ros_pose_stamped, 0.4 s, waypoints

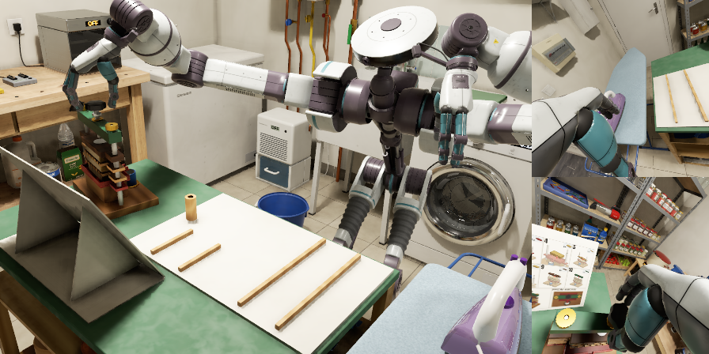R 746 -606 293, 0 0 -100, 69 -72 0, 61, tips 21 17 153, 34 98 155, 9 99 155. L 515 252 285, 0 0 -100, -94 -34 0, 119, tips 21 14 152, 30 -130 154, 6 -130 154. Camera 1583 394 684, -78 -44 -44, -50 87 3
right_pose: {position: {x: 0.7460, y: -0.6059, z: 0.2934}, orientation: {x: -0.928, y: -0.373, z: 0.002, w: 0.000}}
right_gripper: {position: 0.0614}
right_thumb: {thumb_x: 0.0210, thumb_y: 0.0168, thumb_z: 0.1532}
right_index: {index_x: 0.0340, index_y: 0.0980, index_z: 0.1548}
right_middle: {middle_x: 0.0093, middle_y: 0.0991, middle_z: 0.1549}
left_pose: {position: {x: 0.5148, y: 0.2522, z: 0.2854}, orientation: {x: 0.819, y: -0.574, z: 0.000, w: 0.002}}
left_gripper: {position: 0.1190}
left_thumb: {thumb_x: 0.0214, thumb_y: 0.0136, thumb_z: 0.1519}
left_index: {index_x: 0.0299, index_y: -0.1296, index_z: 0.1536}
left_middle: {middle_x: 0.0058, middle_y: -0.1301, middle_z: 0.1545}

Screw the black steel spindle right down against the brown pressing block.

right_pose: {position: {x: 0.7442, y: -0.6069, z: 0.2934}, orientation: {x: -0.709, y: -0.705, z: 0.000, w: 0.002}}
right_gripper: {position: 0.0612}
right_thumb: {thumb_x: 0.0212, thumb_y: 0.0163, thumb_z: 0.1532}
right_index: {index_x: 0.0340, index_y: 0.0982, index_z: 0.1548}
right_middle: {middle_x: 0.0093, middle_y: 0.0992, middle_z: 0.1549}
left_pose: {position: {x: 0.5137, y: 0.2516, z: 0.2854}, orientation: {x: 0.819, y: -0.574, z: 0.000, w: 0.001}}
